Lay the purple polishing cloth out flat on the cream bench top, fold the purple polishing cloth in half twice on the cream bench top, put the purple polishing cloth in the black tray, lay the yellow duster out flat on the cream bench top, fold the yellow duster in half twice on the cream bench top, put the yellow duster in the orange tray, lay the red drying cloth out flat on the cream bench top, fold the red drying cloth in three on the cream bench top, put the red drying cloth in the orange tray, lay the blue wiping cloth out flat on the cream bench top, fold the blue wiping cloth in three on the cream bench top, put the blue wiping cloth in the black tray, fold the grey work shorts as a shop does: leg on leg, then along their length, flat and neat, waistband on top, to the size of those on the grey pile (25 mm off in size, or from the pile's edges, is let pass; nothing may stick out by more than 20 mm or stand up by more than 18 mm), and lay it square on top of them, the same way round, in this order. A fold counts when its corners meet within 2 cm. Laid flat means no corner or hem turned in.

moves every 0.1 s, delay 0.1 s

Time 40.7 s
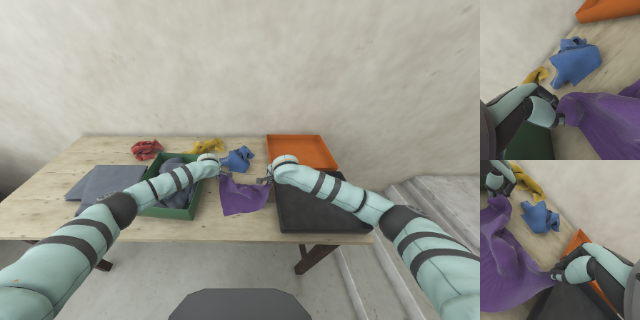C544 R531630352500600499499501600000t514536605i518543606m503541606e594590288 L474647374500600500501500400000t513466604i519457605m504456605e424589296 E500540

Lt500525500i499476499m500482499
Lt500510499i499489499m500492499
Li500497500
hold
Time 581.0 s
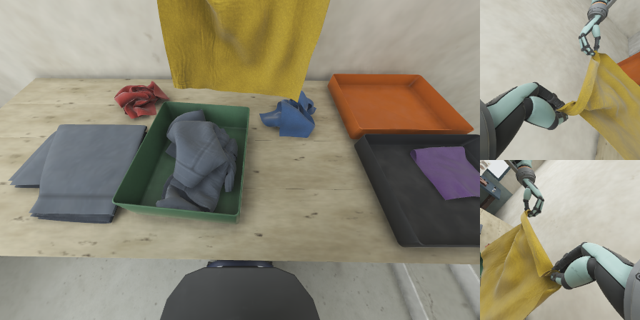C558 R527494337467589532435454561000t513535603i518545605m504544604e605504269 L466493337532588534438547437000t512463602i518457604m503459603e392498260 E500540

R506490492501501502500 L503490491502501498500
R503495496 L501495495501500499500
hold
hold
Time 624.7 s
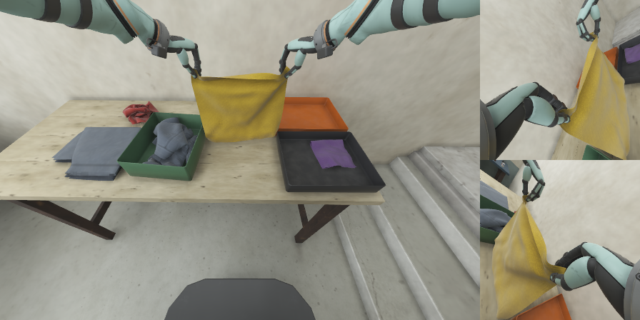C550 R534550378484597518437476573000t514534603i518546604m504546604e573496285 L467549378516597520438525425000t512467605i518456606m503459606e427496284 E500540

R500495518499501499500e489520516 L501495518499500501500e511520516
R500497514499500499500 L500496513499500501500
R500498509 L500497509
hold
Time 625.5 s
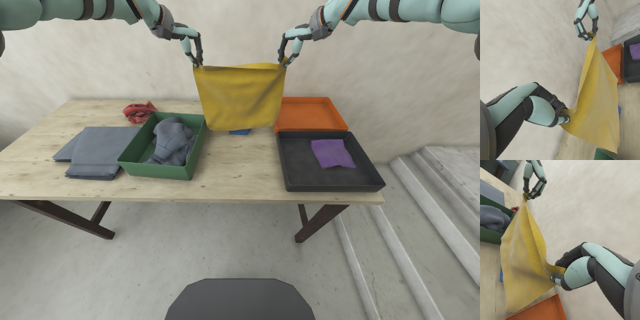C550 R534547387486598515436480574000t514534603i518546604m504546604e568505293 L467546387513598516438521425000t512467605i518456606m503459606e433504292 E500540

hold
hold
hold
hold
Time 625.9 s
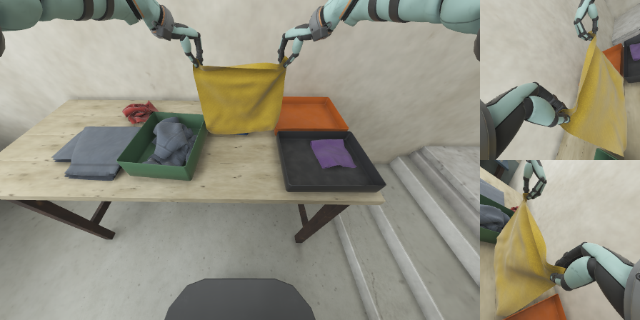C550 R534547387486598515436480574000t514534603i518546604m504546604e568505292 L467546387513598516438521425000t512467605i518456606m503459606e433504291 E500540

hold
hold
hold
hold
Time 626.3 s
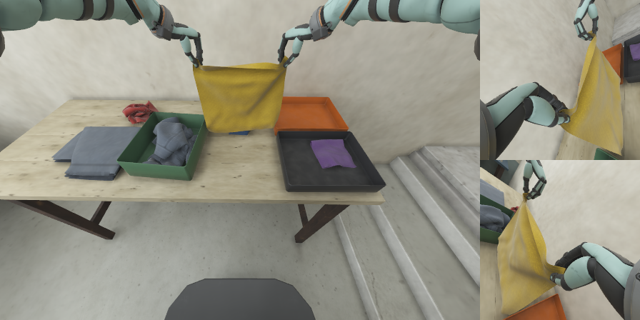C550 R534547387486598515436479574000t514534603i518546604m504546604e568505292 L467546387513598516438521425000t512467605i518456606m503459606e433504291 E500540

hold
hold
hold
hold
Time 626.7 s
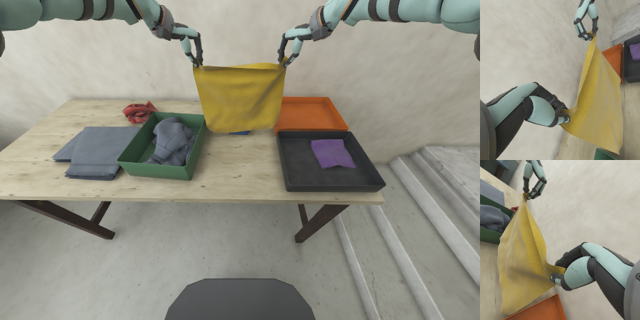C550 R534547387486598515436480574000t514534603i518546604m504546604e568505292 L467546387513598516438521425000t512467605i518456606m503459606e433504291 E500540

hold
hold
R500501499499502499500 L500502499499498501500e501503502
R500502500498505498500e497502502 L500503499498495502500
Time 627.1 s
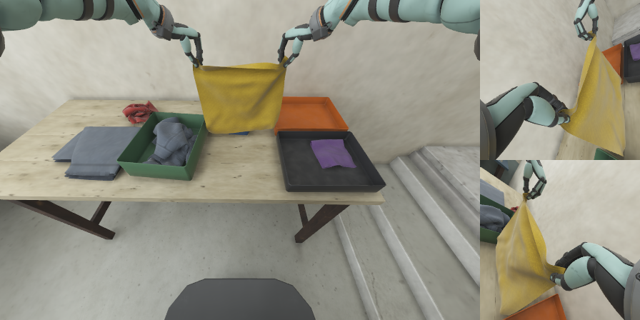C550 R534547387486598515436480574000t514534603i518546604m504546604e568505292 L467546387513598516438521425000t512467605i518456606m503459606e433504291 E500540

R500504500497507498500 L500503500496493502500e507503502
R501505499495509498500 L501504500495491502500
R500506500495510497500e490505503 L501506501495490502500e510505504
R499504501495510497500 L501505500495491503500
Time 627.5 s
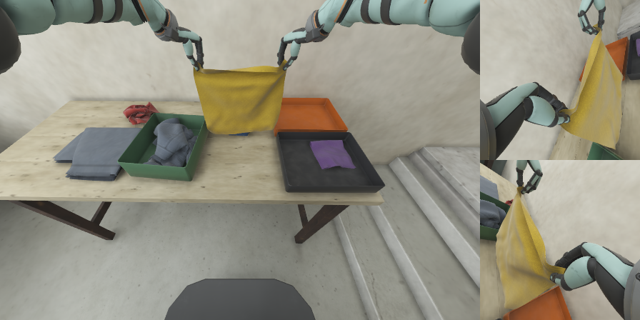C550 R534549388491599511444486582000t514534603i518546604m504546604e565506293 L467548388509599512445515418000t512467605i518456606m503459606e435505293 E500540

R500504500495510497500e490507505 L500505500495491503500e511507504
R499504499495509497500 L500504500495490503500
R499504500495509497500 L501506500495490503500e511510506
R499504500495510497500e488511507 L501505500495490503500m501505497
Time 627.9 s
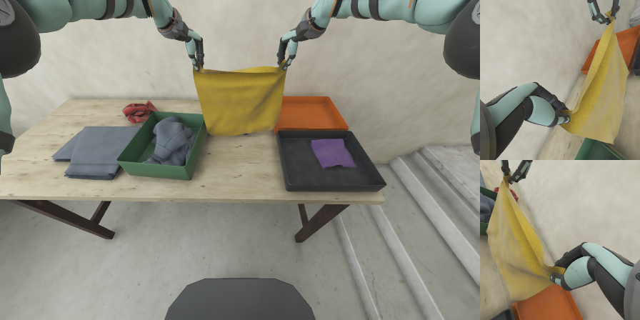C550 R534550388496600504456495590000t513534603i518546604m504546604e561507294 L467549388504600504458506410000t511467605i518457606m503458606e440506293 E500540

R499506500495510497500 L499506500495490503500
R500506501495509497500 L501506500495491503500
R500504500496507497500 L501504500496493502500
R500503499497506498500 L500504499497495502500
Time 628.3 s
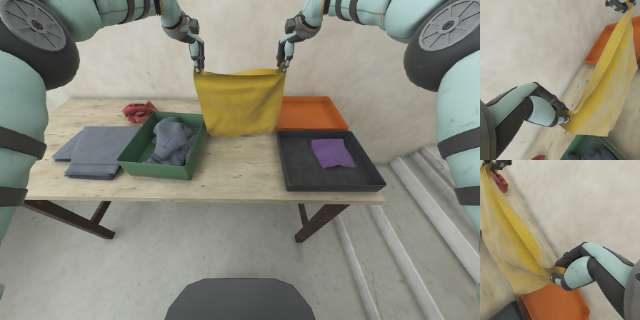C550 R534552389501600496470504595000t513534603i518546604m504546604e555512297 L467552388500600497471497404000t511467605i518457606m503458606e445511296 E500540

R499502498 L500502498499497501500
hold
hold
hold
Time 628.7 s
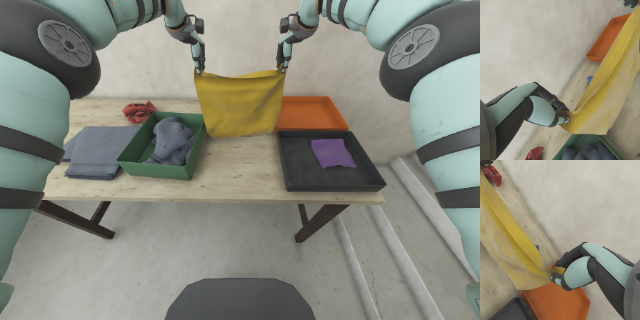C550 R534553389502600493475507597000t513534603i518546604m504546604e553515298 L467553389499600494477494403000t511467605i518457606m503458606e447514297 E500540

hold
hold
R501501497 L500501497
R501500496 L499501496
hold
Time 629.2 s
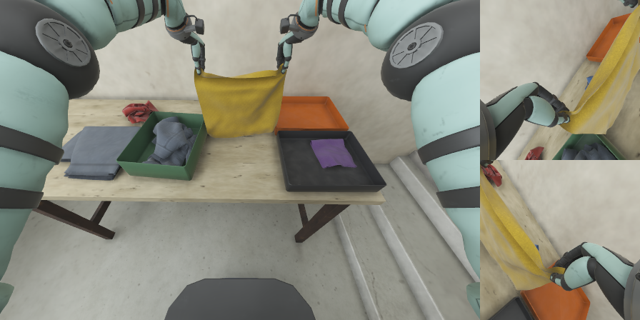C550 R534553389502600493475507597000t513534603i518546604m504546604e553515298 L467553388498600494476494403000t511467605i518457606m503458606e447514297 E500540

R500501496
hold
R500501498 L500501498
hold
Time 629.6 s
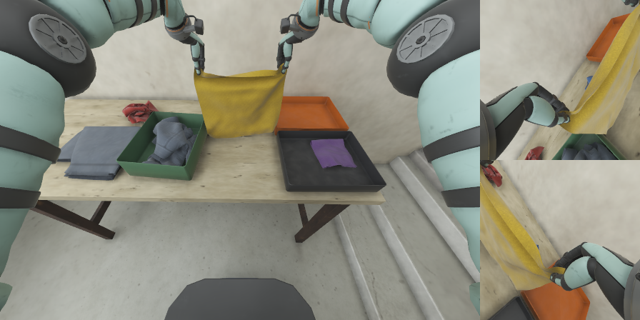C550 R534552389502600493475507597000t513534603i518546604m504546604e554513297 L467553388498600494476494403000t511467605i518457606m503458606e447513297 E500540

hold
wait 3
R501504497502498500500e509498500 L499504497501502500500e492499500
R502508497504496501500 L498507497503504499500
R502511496506494502500 L498510496506506498500
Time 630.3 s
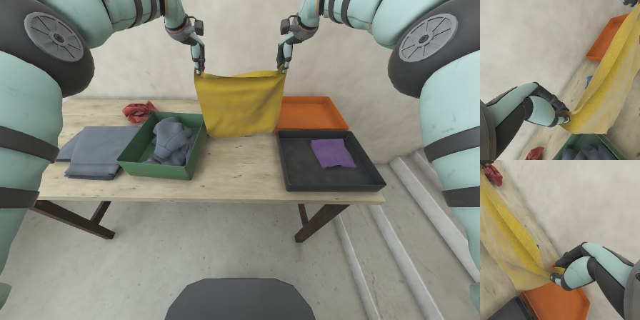C550 R535554389502600495473505596000t513534603i518546604m504546604e557511296 L467554388499600495474495403000t511467605i518457606m503458606e443512296 E500540

R502514495507492503500 L498514494507508498500e475490495
R502515493507492503500e526494495 L498515492507508498500
R501517491507493503500 L497517491507508497500
R501519487506493503500 L499519487506507497500
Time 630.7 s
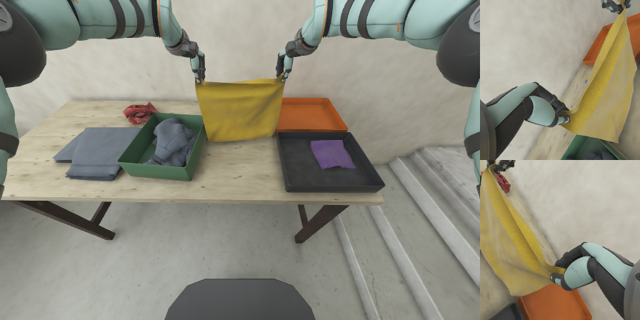C550 R535560388499600504464496593000t514534603i518546604m504546604e565509295 L466560388501600504465504406000t511467605i518456606m503458606e435509294 E500540

R501519484505494503500 L499519483505506497500
R501519482505495503500 L499520482505505497500
R501520481505494503500 L498520482505505497500
R502521482505494503500 L498520482504506498500
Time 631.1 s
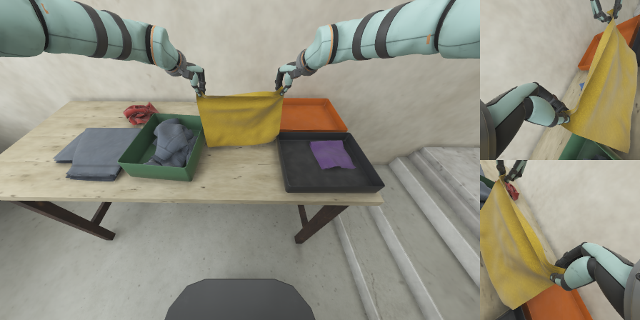C550 R535568383494599513456486589000t514534603i518546604m504546604e575506292 L466568382506599513457514411000t511467605i518456606m503458606e426506291 E500540

R502521483504495502500 L499520483504506498500
R501521483504495502500 L499520483504505497500
R501520482504496502500 L498519482504504497500
R501519480502498502500 L498518481
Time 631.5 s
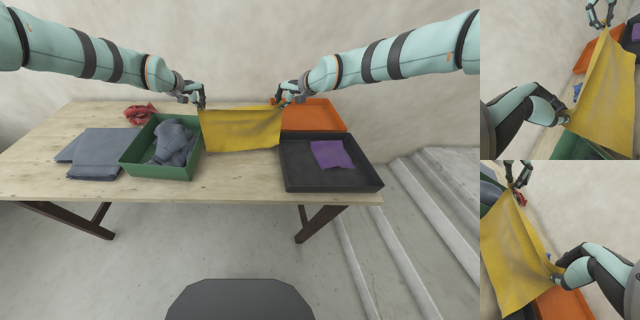C550 R535577376489597519449478583000t514534603i518546604m504546604e582507290 L466577375511597519450522416000t511467605i518456606m503458606e419506289 E500540

R501518478501499501500 L499517480501501499500
R501519478501500501500e504499497 L500518479501500499500e498499498
R500519479501500501500 L500519479
R501519480 L500520479501500500500
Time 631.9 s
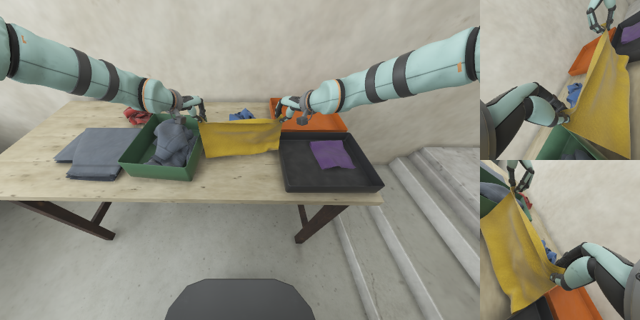C550 R535585367486596522448474581000t514534603i518547604m504546604e584506288 L466584366514596522449526418000t511467605i518456606m503458606e418505288 E500540

R500518480501500501500e508505499 L500518478502500499500e492505499
R499519478502500501500 L500519478
R499518478e512510500 L500519479501500499500e488510501
R500518479501499501500 L500518479501501499500
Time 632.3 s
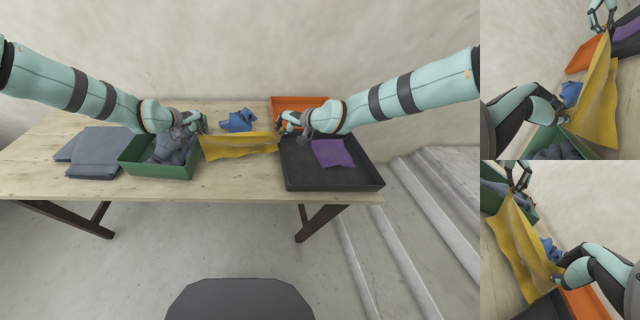C550 R535592357485596525449471581000t514534603i518547604m504546604e587507287 L466592357514596524450528418000t511467605i518456606m503458606e415505287 E500540

R501519479501500501500 L499518480e485514501
R501518480e512512500 L499518481500499500500
R500516480499501500500e512513499 L500516481e490511501
R501515481499502500500 L501515480499498500500e489511500
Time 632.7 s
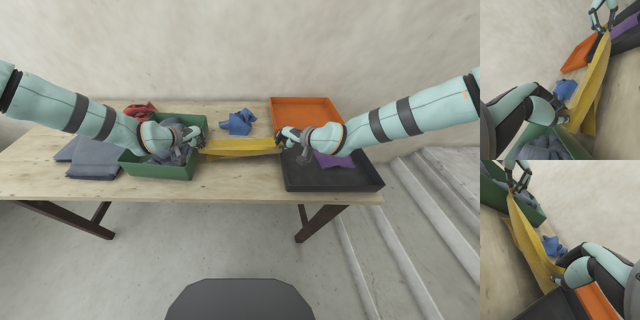C550 R535601349484595526449470581000t514534603i518547604m504546604e593513288 L466600349515595526450530418000t511467605i518456606m503458606e410511288 E500540

R500514481498503499500e507509500 L500513480498497501500e492509500
R499512481498503499500 L500512480498497501500
R499512481498503499500e507510500 L501513480499498501500e493510501
R500513481498503499500 L500513481498498501500e492513501
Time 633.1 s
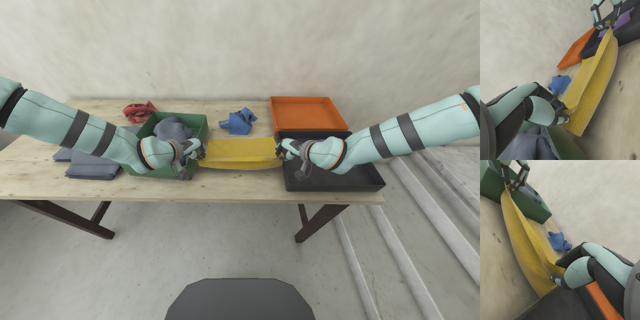C550 R535607339487596524453473584000t514534603i518547604m504546604e597518287 L466606339513596524454527416000t511467605i518456606m503458606e405516288 E500540

R500513481498502499500e508513500 L499512481498497501500e491513500
R499512481499502499500e510516499 L499512481498497501500e490514500
R500513482499503499500e508516501 L500513482498497501500
R500511485498503499500e505512500 L500511485499497500500e494512502
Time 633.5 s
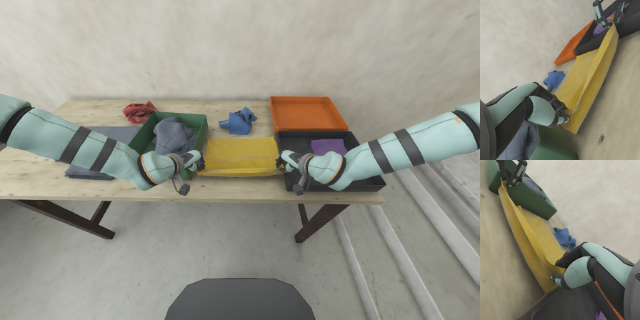C550 R535611332489597522455475586000t514534603i518547604m504546604e600522287 L466611331510597522457524413000t511467605i518456606m503458606e402520288 E500540

R500510488498503499500 L500511488499497500500e494514501
R499509489499504500500e502510502 L500510489498497501500
R499510490499504500500 L500510489498497501500e498510502
R501508493498502499500e502508501 L500507492499497501500
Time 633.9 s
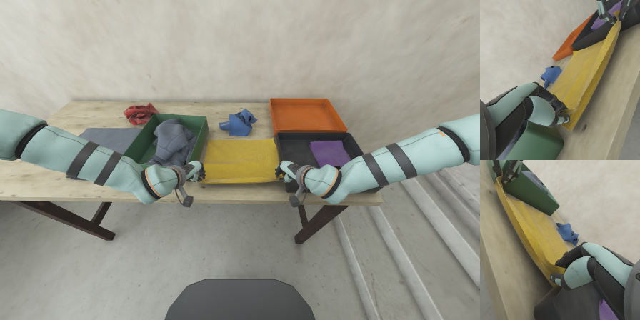C550 R535617327491597521460478589000t514534603i518546604m504546604e602529289 L466616327508598520461522411000t511467605i518456606m503458606e401527290 E500540

R500504495499501499500 L500504494500498500500
R500503496500501500500 L500503496
hold
hold
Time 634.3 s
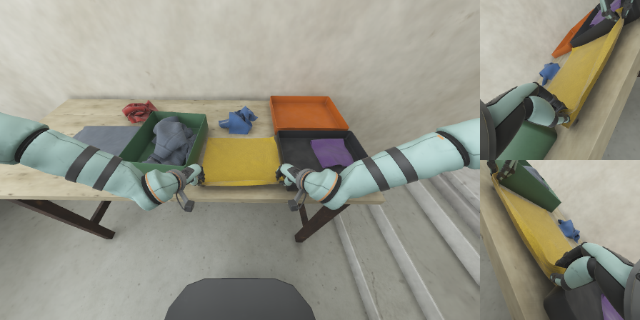C550 R535618324492598519462479590000t514534603i518546604m504546604e602530288 L466617323507598520463521409000t511467605i518456606m503458606e400529289 E500540

hold
hold
hold
R500500500
R500500501 L500501500
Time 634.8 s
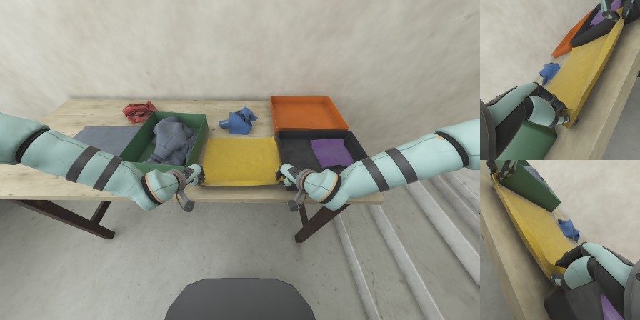C550 R535618324492598519462479590000t514534603i518546604m504546604e602531288 L466617323507598520463521409000t511467605i518456606m503458606e400529289 E500540

hold
hold
hold
R500502498502500501500 L499501499502500499500
R499503496504501502500 L499502498504500499500
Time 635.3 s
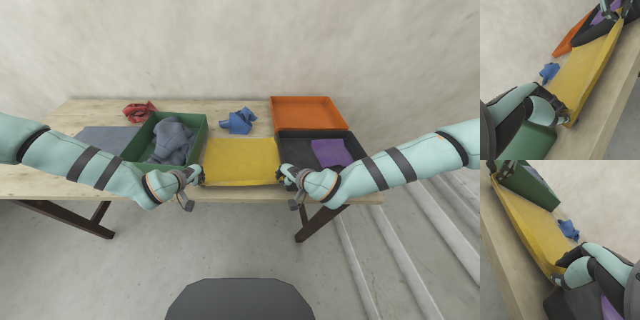C550 R535618325492598519462479590000t514534603i518546604m504546604e602530289 L466617324507598520463521409000t511467605i518456606m503458606e400529289 E500540

R499505496506501502500 L499504496506500498500
R499505496509501503500 L499505495508500496500
R499505494510501504500 L499505495509500496500e486526493
R499505494509501504500 L498505495510500496500
